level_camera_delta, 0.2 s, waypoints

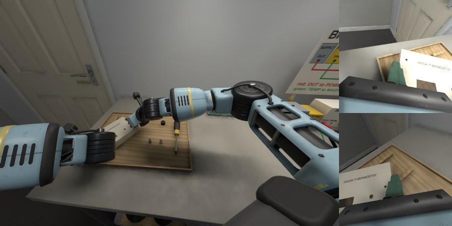R -191 364 441, -63 62 47, 60 -1 80, 0. L -311 365 272, -66 61 44, 56 1 83, 0. Base. Head -25 36. Camera 420, 0 59 81, 100 0 0

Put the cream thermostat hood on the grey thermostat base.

R504473497499502501500 L507472511502506500500 B500500500
